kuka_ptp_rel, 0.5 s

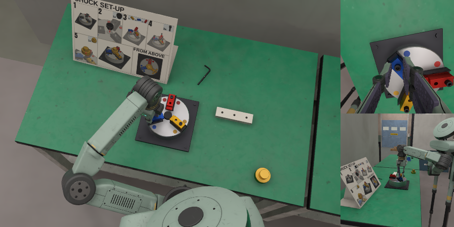R joints -76 114 66 118 57 98 -107, 586 55 969, 0 0 -100, 84 -54 0, 22. Torso joints 568. Base. Camera 124 72 2256, 34 -7 -94, -16 -99 1

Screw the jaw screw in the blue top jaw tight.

PTP_REL {A1 0.64, A2 -0.31, A3 -0.02, A4 -0.31, A5 -0.02, A6 0.69, A7 -51.94}
GRIP(0.0)
